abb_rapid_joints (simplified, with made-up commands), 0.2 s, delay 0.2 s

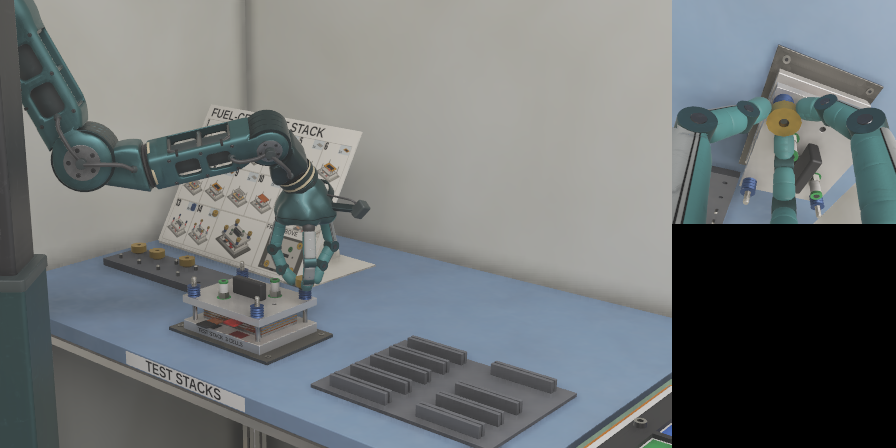R joints 85 18 85 24 -71 143, 161 -453 91, 0 1 -100, -65 76 1, 25, tips 0 -21 152, 18 10 152, -18 10 152. Torso joints 833. Base. Camera -1459 -525 641, 96 1 -27, 1 -100 0
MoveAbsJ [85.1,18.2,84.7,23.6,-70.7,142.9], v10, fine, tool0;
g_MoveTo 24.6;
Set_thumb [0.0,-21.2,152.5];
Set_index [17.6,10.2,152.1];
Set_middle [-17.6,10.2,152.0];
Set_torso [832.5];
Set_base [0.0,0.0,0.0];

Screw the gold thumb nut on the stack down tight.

MoveAbsJ [81.5,16.0,87.8,7.7,-64.3,168.6], v400, fine, tool0;
g_MoveTo 29.7;
Set_thumb [0.0,-24.3,152.5];
Set_index [20.4,11.6,152.0];
Set_middle [-20.3,11.8,152.3];
